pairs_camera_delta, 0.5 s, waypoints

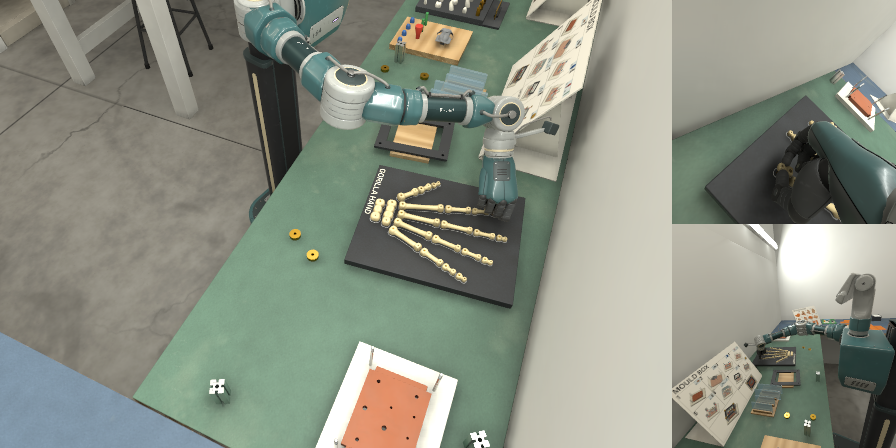R 363 -27 1072, 8 59 80, -5 81 -59, 0, tips 18 35 106, 19 56 108, 7 44 67, -10 41 60, -22 40 54. Base. Camera 877, -1 -60 -80

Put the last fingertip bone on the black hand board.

position x=-4 y=-2 z=-1 rotation rx=+0.1 ry=+2.6 rz=+1.8 thumb thumb_x=+0 thumb_y=+2 thumb_z=+0 index index_x=+1 index_y=-2 index_z=-1 middle middle_x=+0 middle_y=+0 middle_z=+1 ring ring_x=+0 ring_y=+0 ring_z=+1 little little_x=+0 little_y=+0 little_z=+1 | base forward=+0 left=-1 turn_left=+0.0
